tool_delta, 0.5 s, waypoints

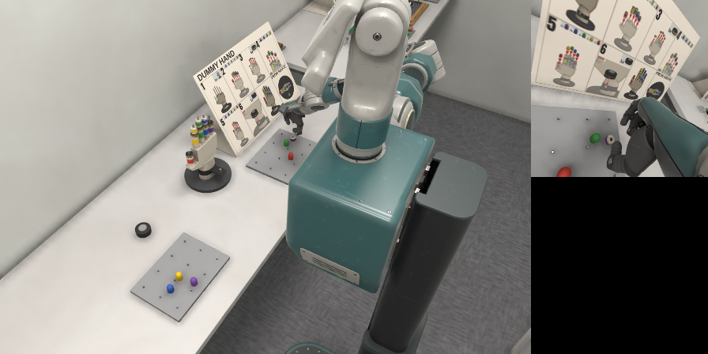R 88 982 1185, -1 100 0, -45 0 90, 17, tips 17 24 106, 17 69 108, 6 44 74, -10 40 66, -22 39 59. Base. Camera 1809, 0 71 70, 100 0 0

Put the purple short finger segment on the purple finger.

R489504557500499503501t500500500i501501500m500500499r500500500l500500500 B500500500
